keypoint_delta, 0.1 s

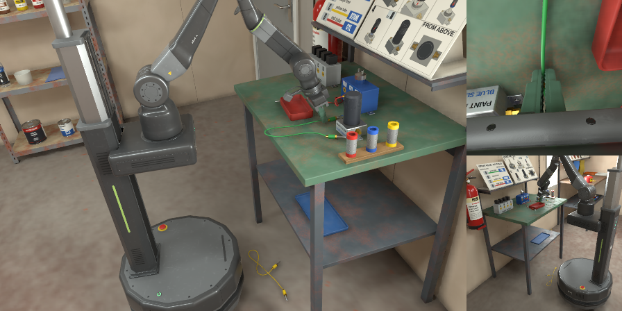R 253 690 1255, 34 94 6, -17 0 99, 3. Base. Camera 1570, -6 54 84, 99 11 0

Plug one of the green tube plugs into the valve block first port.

R500500500499501505500501496
